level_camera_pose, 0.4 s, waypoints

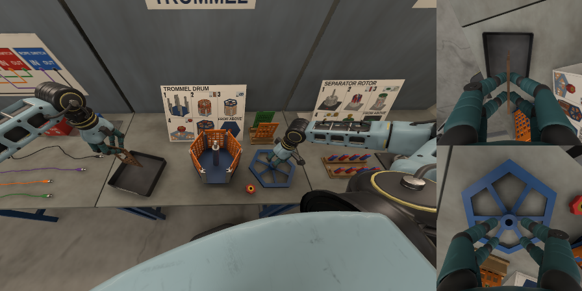R 276 611 322, 0 100 0, -85 0 -52, 36, tips 19 -26 131, 19 26 131, -19 26 131, -19 -26 131. L -380 451 291, -1 100 0, 25 0 97, 0, tips 19 6 131, 19 -8 131, -19 -8 130, -19 6 130. Base. Camera 693, 0 83 55, 100 0 0
R569653330500600500415500448036t500500500i500500500m500500500r500500500 L405613323499600500525500597000t500500500i500500500m500500500r500500500 B500500500

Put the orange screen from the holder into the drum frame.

R568642334500600500426500433018t500506499i500492498m500492498r500508498 Lt500485492i500524486m500522487r500479488
